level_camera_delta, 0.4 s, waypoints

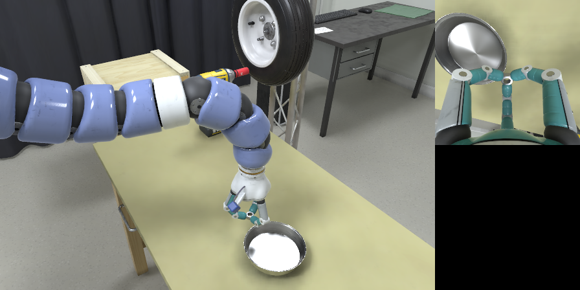R 65 633 588, 0 100 0, -52 0 85, 15, tips 0 -16 132, 14 7 133, -14 7 132. Camera 716, -1 57 82, 100 2 0

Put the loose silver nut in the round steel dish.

R543518459501500500486t500502499i497498498m503498498
